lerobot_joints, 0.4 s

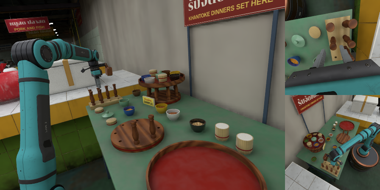R joints -54 16 86 0 79 54, 508 607 168, 0 -1 -100, 1 100 -1, 46. Base. Camera 233 -664 465, 42 85 -31, 87 -48 -13
{"j1.pos": -53.7, "j2.pos": 15.7, "j3.pos": 85.7, "j4.pos": -0.2, "j5.pos": 78.6, "j6.pos": 54.0, "grip.pos": 41, "forward.pos": 0.0, "left.pos": 0.0, "turn_left.pos": 0.0}

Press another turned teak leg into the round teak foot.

{"j1.pos": -53.7, "j2.pos": 15.8, "j3.pos": 85.6, "j4.pos": 0.0, "j5.pos": 78.4, "j6.pos": 54.0, "grip.pos": 41, "forward.pos": 0.0, "left.pos": -0.1, "turn_left.pos": 0.0}
